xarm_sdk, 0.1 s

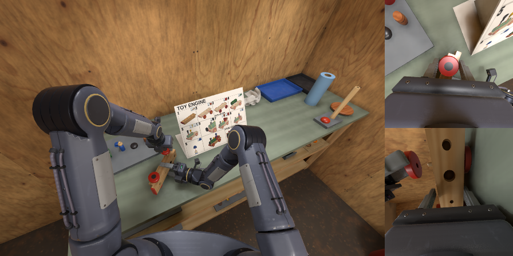R 448 182 48, 25 95 -17, -5 -17 -98, 66. L 521 185 120, 32 -7 -94, 1 -100 8, 51. Base. Camera 54 8 770, 69 6 -72, 9 -100 0
right.set_servo_cartesian([448.3, 181.6, 47.9, -100.0, 0.1, -14.8])
right.set_gripper_position(510)
left.set_servo_cartesian([521.3, 184.8, 120.2, 175.3, -18.6, 1.9])
left.set_gripper_position(392)
base.move(0.0, 0.0, 0.0)

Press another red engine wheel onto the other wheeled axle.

right.set_servo_cartesian([448.2, 181.5, 48.3, -100.0, 0.1, -14.8])
right.set_gripper_position(508)
left.set_servo_cartesian([521.4, 184.3, 120.3, 175.3, -18.7, 1.9])
left.set_gripper_position(317)
base.move(0.1, 0.0, 0.0)
